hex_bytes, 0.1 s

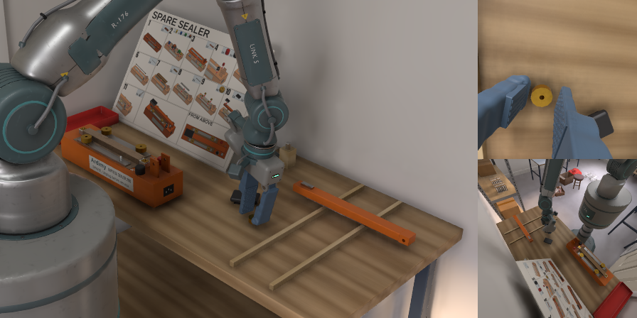R 52 865 1408, -9 99 12, -59 -15 80, 31. Base. Camera 895, 2 47 88, 100 -4 0

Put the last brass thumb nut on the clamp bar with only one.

7F97F3828800800800AFE800800800
